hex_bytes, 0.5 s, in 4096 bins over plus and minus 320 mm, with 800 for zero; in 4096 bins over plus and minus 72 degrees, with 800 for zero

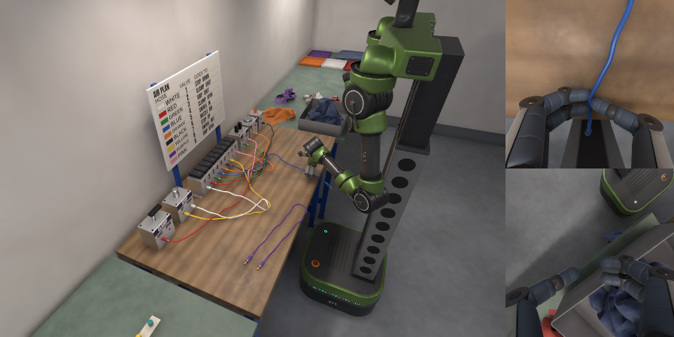R 651 866 1683, 9 98 -15, -86 0 -51, 27, tips 0 -22 129, 12 21 131, -12 21 130. L 279 958 1148, -6 100 3, 48 0 88, 1, tips 0 10 131, 12 -9 132, -12 -8 132. Base. Camera 969, -2 62 78, 100 3 0

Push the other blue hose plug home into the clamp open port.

800800800800800800C8980080080080080080080080080095A7EB7E280B7728CFFFF8007C97EA80080B7F180080B7F1800800800
